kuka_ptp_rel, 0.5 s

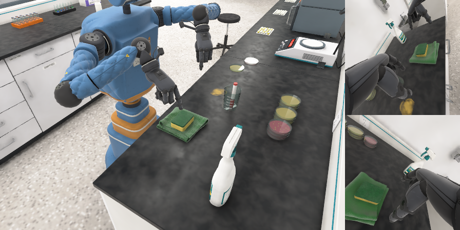R joints 80 62 -52 125 59 -98 64, 504 -307 176, 3 0 -100, 97 -23 3, 68, tips 16 -11 122, 29 103 124, 6 44 75, -13 41 67. L joints 103 30 -78 111 78 -71 38, 485 10 196, 1 -2 -100, -69 73 -2, 39, tips 17 -8 124, 27 -84 125, 6 -44 75, -13 -40 67. Torso joints 319. Camera 897 -882 693, -42 64 -64, 85 53 -2

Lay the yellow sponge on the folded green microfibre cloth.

R: PTP_REL {A1 0.02, A2 0.18, A3 0.12, A4 -0.08, A5 0.14, A6 0.07, A7 -0.21}
R: GRIP(67.8)
L: GRIP(38.6)
